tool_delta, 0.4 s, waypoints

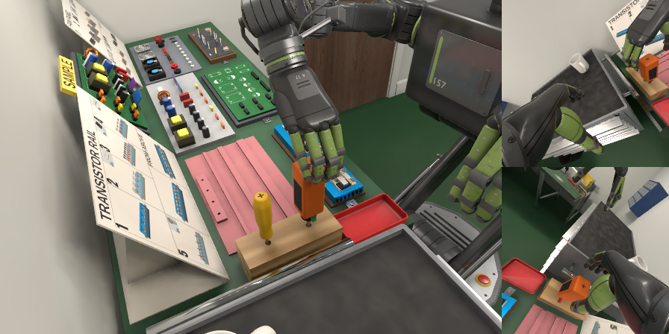R 63 386 439, 0 100 -1, 41 0 -91, 77, tips 15 2 124, 21 93 125, 4 95 125, -13 94 122, -28 96 107. L 244 307 293, 0 100 0, 87 0 49, 96, tips 15 12 123, 21 -106 124, 4 -106 125, -13 -107 122, -28 -104 102. Base. Camera 1431, -7 68 73, 100 10 0

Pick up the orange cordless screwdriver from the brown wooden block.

R498499560500501500494t500502500i500497500m500495500r500496500l500496502 L500500500500500500500 B500500500
